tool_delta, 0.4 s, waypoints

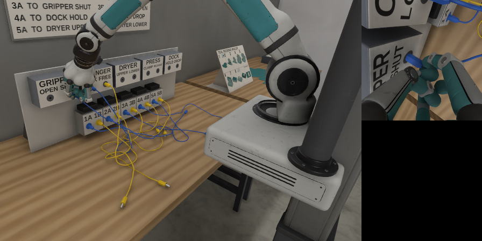R -360 363 871, -39 87 29, 21 40 -89, 28, tips 0 29 99, 10 1 145, 16 22 108, -2 10 145, 15 5 119. Base. Camera 593, 4 45 89, 100 -9 0

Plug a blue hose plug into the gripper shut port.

R505506498501499500499t500499501i479500486m500500500r507481488l501501498 B500500500
